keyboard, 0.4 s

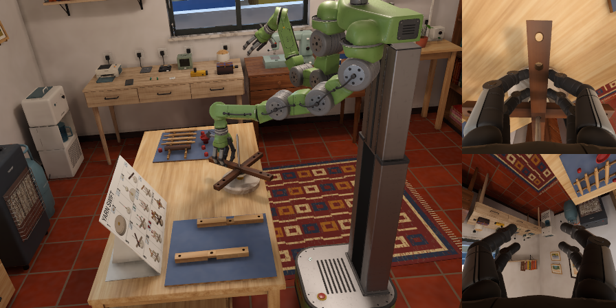R 69 565 2105, -57 69 45, -62 0 -79, 70, tips 18 -43 147, 18 43 146, -18 43 146, -18 -43 147. L -97 938 1576, 2 100 -1, 61 0 80, 23, tips 19 19 146, 18 -21 146, -18 -20 146, -18 20 146. Base. Camera 1032, -4 50 87, 100 7 0

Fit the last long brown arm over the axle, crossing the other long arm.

R> x1 L> a1 f1 w1 e1 x15
